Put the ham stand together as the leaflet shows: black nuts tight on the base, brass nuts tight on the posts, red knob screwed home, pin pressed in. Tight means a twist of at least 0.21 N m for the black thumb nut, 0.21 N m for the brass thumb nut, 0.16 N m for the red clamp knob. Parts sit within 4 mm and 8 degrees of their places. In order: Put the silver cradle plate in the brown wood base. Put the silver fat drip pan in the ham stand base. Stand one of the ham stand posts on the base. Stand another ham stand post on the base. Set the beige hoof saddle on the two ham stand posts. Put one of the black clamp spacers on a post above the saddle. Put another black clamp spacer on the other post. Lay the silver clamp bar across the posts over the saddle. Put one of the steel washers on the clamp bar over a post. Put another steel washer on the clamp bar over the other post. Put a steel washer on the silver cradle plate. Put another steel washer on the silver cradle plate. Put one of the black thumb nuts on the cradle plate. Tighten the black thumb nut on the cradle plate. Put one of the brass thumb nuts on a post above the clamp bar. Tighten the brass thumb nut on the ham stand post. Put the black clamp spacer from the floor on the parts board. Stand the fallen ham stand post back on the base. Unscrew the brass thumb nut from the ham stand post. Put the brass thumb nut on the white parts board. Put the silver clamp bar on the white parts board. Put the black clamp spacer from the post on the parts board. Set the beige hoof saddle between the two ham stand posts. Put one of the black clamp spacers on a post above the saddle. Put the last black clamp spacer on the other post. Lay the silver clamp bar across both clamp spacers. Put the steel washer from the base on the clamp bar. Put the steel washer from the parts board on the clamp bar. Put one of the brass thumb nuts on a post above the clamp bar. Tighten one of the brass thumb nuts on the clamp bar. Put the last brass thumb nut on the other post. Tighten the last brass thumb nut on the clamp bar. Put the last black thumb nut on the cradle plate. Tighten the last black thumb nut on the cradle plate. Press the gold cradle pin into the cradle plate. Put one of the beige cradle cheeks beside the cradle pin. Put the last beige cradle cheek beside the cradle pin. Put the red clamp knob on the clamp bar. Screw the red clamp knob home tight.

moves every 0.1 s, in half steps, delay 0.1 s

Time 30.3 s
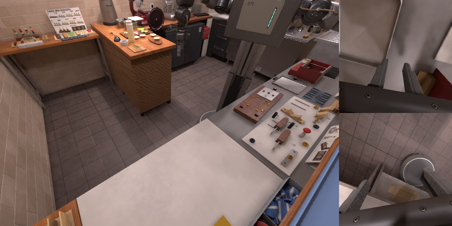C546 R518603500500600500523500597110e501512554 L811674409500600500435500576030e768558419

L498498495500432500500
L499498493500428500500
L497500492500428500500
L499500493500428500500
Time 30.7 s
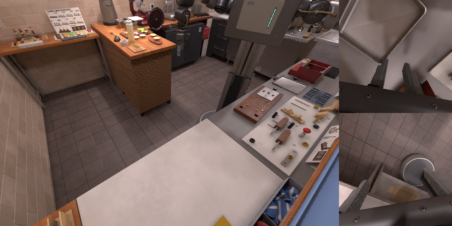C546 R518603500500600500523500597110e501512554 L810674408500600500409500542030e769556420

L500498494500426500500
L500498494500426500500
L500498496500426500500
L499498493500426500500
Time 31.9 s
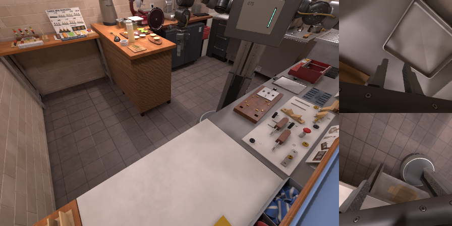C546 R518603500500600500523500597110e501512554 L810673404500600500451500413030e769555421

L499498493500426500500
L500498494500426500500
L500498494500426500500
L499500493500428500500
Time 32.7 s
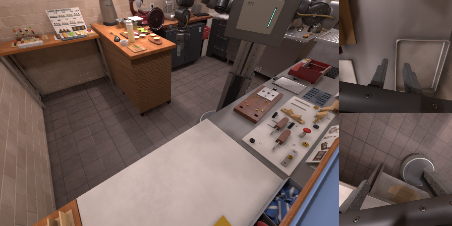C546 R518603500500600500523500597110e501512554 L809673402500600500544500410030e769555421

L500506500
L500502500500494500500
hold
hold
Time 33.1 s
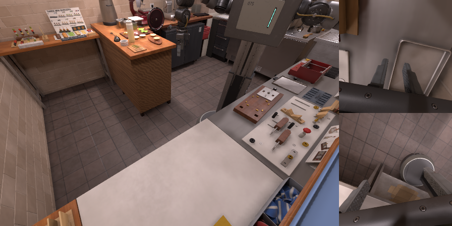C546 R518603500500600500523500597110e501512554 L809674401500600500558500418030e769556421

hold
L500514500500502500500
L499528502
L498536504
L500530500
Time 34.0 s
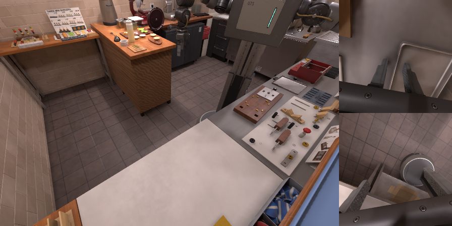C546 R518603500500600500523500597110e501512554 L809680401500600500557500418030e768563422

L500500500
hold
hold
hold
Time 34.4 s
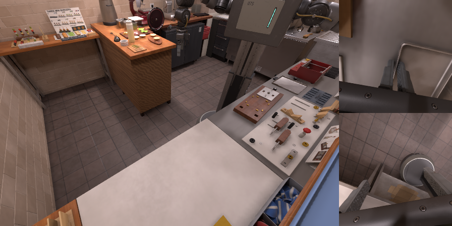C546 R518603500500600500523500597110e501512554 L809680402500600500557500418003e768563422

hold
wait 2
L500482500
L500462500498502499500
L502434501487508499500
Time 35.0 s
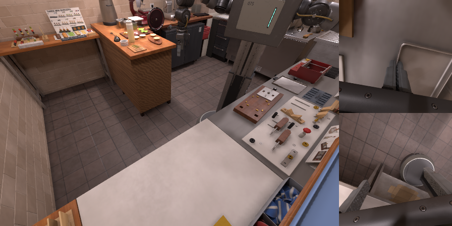C546 R518603500500600500523500597110e501512554 L809679402500600500557500418002e769562422

L498418504473518497500
L493396512457528500500
L484384517447536502500
L468382519448542507500
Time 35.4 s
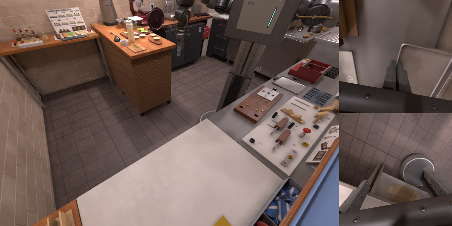C546 R518603500500600500523500597110e501512554 L808662403500598480545482413002e770546421

L450386516451550510500
L424402512457556510500
L403418505464560509500
L377436499472562506500e493458495
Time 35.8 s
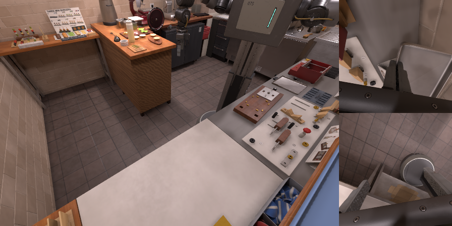C546 R518603500500600500523500597110e501512554 L798642406484587454517456412002e771538421

L363452496479562498500
L353468494488558493500
L352480493497554486500
L352492491507550477500
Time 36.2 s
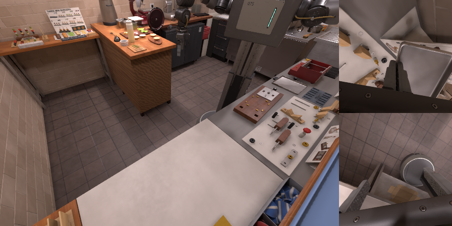C546 R518603500500600500523500597110e501512554 L772633405468582453481446418002e768527419

L356500493512548470500
L358506493517544464500
L361510497519542458500e427442457
L379512500518538457500
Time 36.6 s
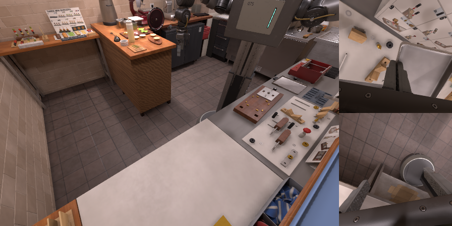C546 R518603500500600500523500597110e501512554 L745634403475592469448460425002e758510414

L397514503513534462500
L412514503510530465500e444508453
L418516505509530467500e425524441
L422518507509532467500e387532423
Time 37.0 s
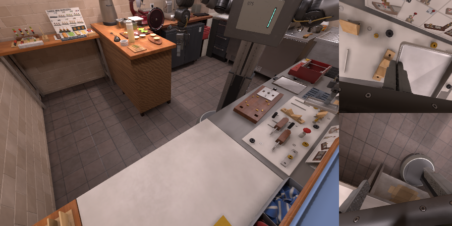C546 R518603500500600500523500597110e501512554 L725637403495598481424484437002e746507405

L418524510511534468500e349542414
L406534518512544466500e316564416
L417534522511540472500e345568440
L449520518506524485500
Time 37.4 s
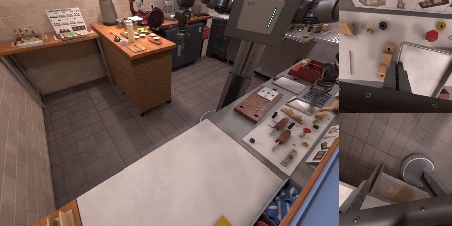C546 R518603500500600500523500597110e501512554 L709643405514598487410508458002e718515389

hold
hold
hold
hold
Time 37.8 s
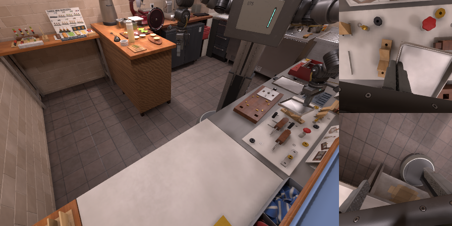C546 R518603500500600500523500597110e501512554 L705644407517598488408512464002e707521385

L496500498
hold
L494498500e513502501
hold
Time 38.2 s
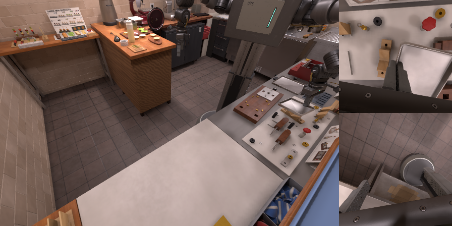C546 R518603500500600500523500597110e501512554 L705644407517598488408512464002e707521385

L500500500
hold
hold
hold
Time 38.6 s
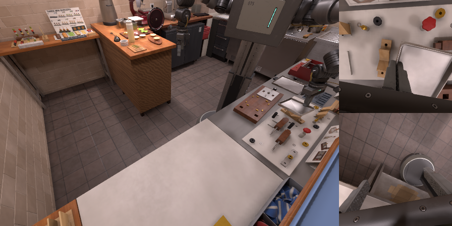C546 R519603500500600500523500597110e501512554 L705644407517598488408511464002e708522385

L497488501
L499476502
L502460501
L502454501
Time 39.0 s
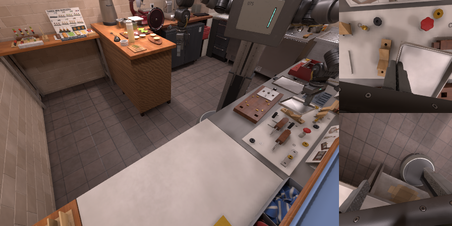C546 R518603500500600500523500597110e501512554 L704642407517598488408512464002e708520385

L499458502
L499470502
L500484500
hold
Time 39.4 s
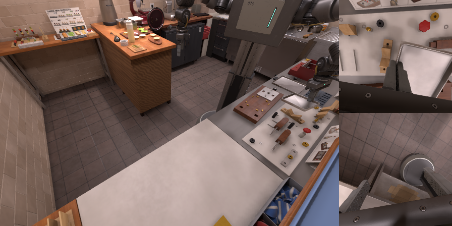C546 R518603500500600500523500597110e501512554 L705634407517598488408511464002e710512388

hold
L500500500
hold
hold
L499498502
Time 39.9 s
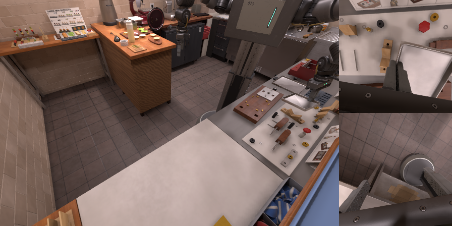C546 R518603500500600500523500597110e501512554 L705634407517598488408512464002e710511388

L503498503
hold
hold
hold
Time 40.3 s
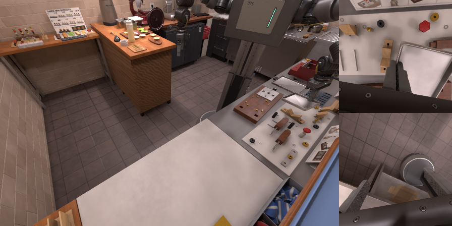C546 R518603500500600500523500597110e501512554 L705634407517598488408512464002e711511388

hold
hold
L500498500
L503498499
L506496496
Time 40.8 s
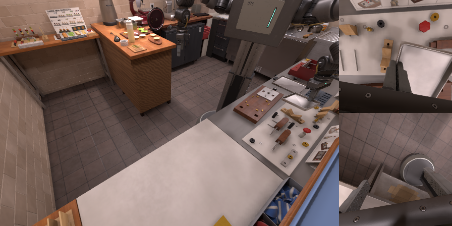C546 R518603500500600500523500597110e501512554 L705634407517598488408512464002e711511388

L507494494499498502500
L510492491499496502500
L513490490502494501500
L515488489502492501500
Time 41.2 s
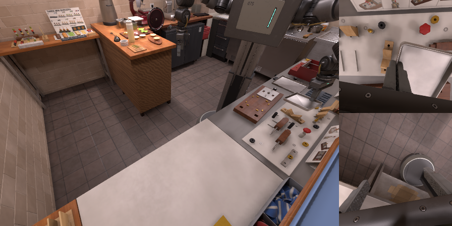C546 R518603500500600500523500597110e501512554 L707633406517598488408511462002e714510389

L518486488500492500500
L522484488499492502500
L526482485499490502500
L528482485501488503500
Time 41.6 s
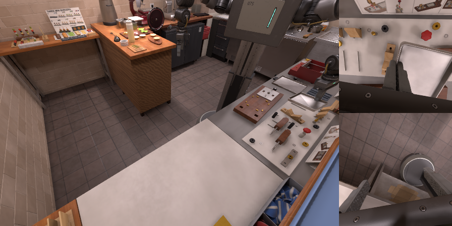C546 R518603500500600500523500597110e501512554 L710630403517598490410511457002e721506392

L531482487500486500500e548482526
L535482488500484500500e552484530
L536482491501480503500e555486534
L540482493501478503500e558488537
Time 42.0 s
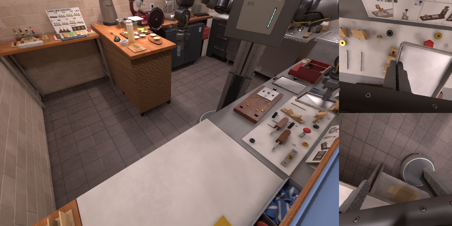C546 R518603500500600500523500597110e501512554 L717627401517598492415510449002e731503398

L542486498501476503500e562496539
L542494504501474503500e568510539
L535502514501472503500e575528538
L524512521501472503500e582552536
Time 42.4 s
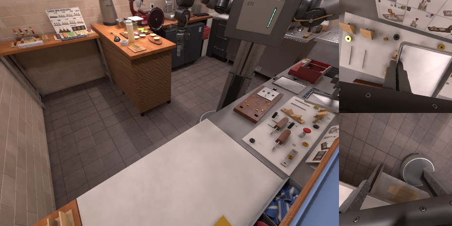C546 R518603500500600500523500597110e501512554 L725625401516599495424509435002e743502405

L511522526500474504500e583578534
L496528526500480504500e577598529
L484528524501486503500e564612522
L476526521499490502500e544614514
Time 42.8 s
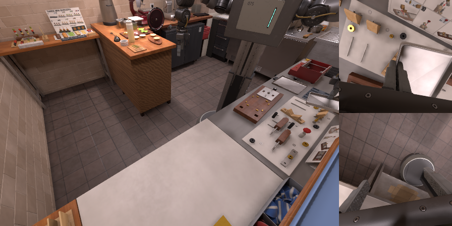C546 R518603500500600500523500597110e501512554 L726629406513599499436507424002e759515412

L472524516499494502500e527604507
L467522517499496502500e514598502
L464522513501498503500
L462520514
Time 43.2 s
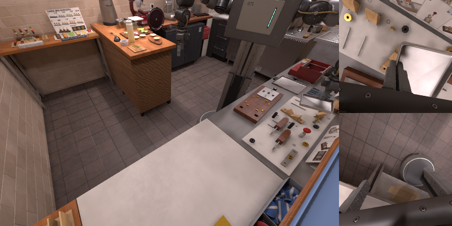C546 R518603500500600500523500597110e501512554 L721634409512599499439507421002e765535414

L460520514499500502500e482568482
L463516511499500502500e480548481
L471510503e480526481
L479506504499502502500e482514486
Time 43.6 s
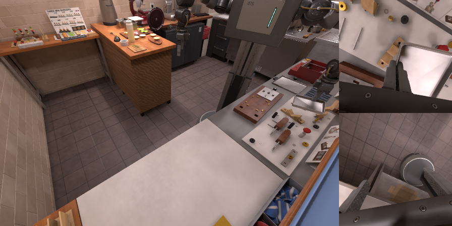C546 R518603500500600500523500597110e501512554 L714637411511599499439506421002e762549412

L481504503499502502500e486506488
L481504505e483502484
L476506505501502503500e477506482
L472506504501504503500e472504478
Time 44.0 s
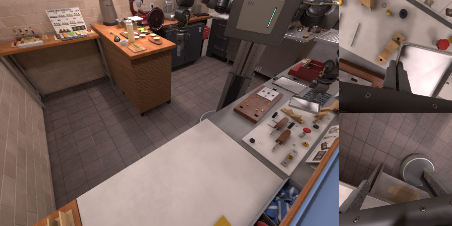C546 R518603500500600500523500597110e501512554 L710639412510599499438506422002e759551408

L465506505501506503500e466504473
L459506505499506502500e457506467
L453504504499508502500e449502462
L436504504501512503500e429500451
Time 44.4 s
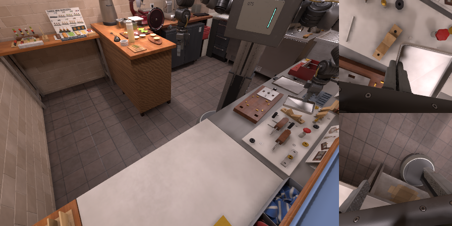C546 R518603500500600500523500597110e501512554 L703640412509600499435505424002e753552403

L414498499500520504500e407496442
L390488494502532505500e389498439
L372466480501544507500e382490445
L383452469501546507500e403470458
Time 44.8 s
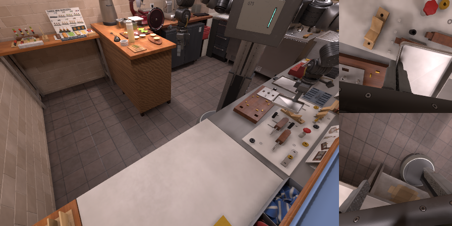C546 R519603500500600500523500597110e501512554 L685639412506600499423504436002e736552392

L420450467501536507500e438450477
L458458472502526505500e472442489
L476464475501518503500e486446492
L483464473501516503500e493448497
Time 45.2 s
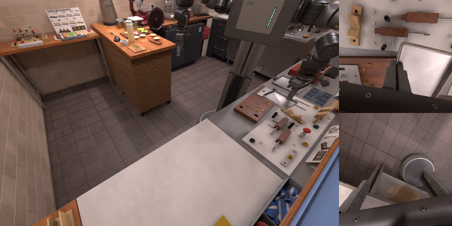C546 R518603500500600500523500597110e501512554 L671631406503600499411502454002e722544386

L484462472501512503500e500450500
L486462471501510503500e500452504
L489466474501508503500e504462506
L493466475501508503500e506462507
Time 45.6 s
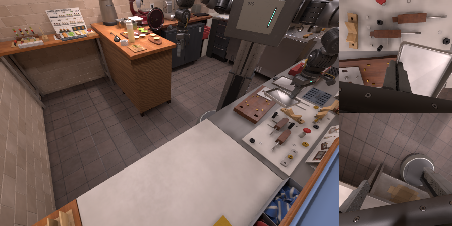C546 R518603500500600500523500597110e501512554 L667623400501600499407501463002e721534386

L498470478501506503500e508466508
L500472478499506502500e508470506
L501476481e504474506
L499480487500504500500e505480504
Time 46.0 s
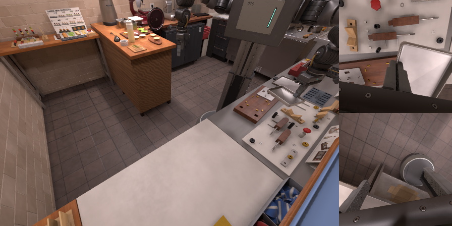C546 R518603500500600500523500597110e501512554 L667617396500600500405500467002e722528387

L500484489e500484504
L499486493
L500490494
hold
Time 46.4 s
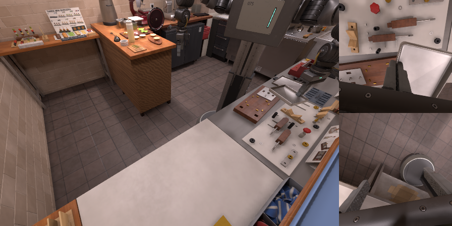C546 R518603500500600500523500597110e501512554 L667615394500600500405500469002e723524388

hold
hold
L500502504502502501500
L499514513502510501500
L498530525499522502500
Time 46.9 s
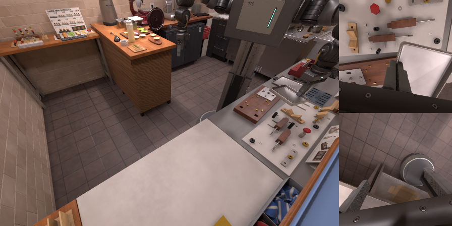C546 R518603500500600500523500597110e501512554 L667614393500600500405500469002e723524388

L500552543499538502500
L501572556500552500500
L499586566500560500500
L497590570499564502500e450558484
